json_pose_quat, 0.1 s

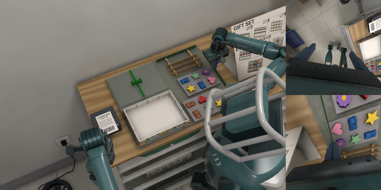R 179 -572 957, 0 0 -100, 82 57 0, 1. L 477 158 1189, 0 0 -100, 0 -100 0, 110. Base. Camera 186 483 2147, 21 -55 -81, -96 -26 -7
{"right": {"position": [0.179, -0.572, 0.957], "rotation": [0.000, 0.462, 0.887, 0.002], "gripper": 0.001}, "left": {"position": [0.477, 0.158, 1.189], "rotation": [0.000, 1.000, 0.001, 0.001], "gripper": 0.110}, "base": [0.000, 0.000, 0.000]}

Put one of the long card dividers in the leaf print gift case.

{"right": {"position": [0.208, -0.537, 0.959], "rotation": [0.000, 0.548, 0.836, 0.001], "gripper": 0.000}}
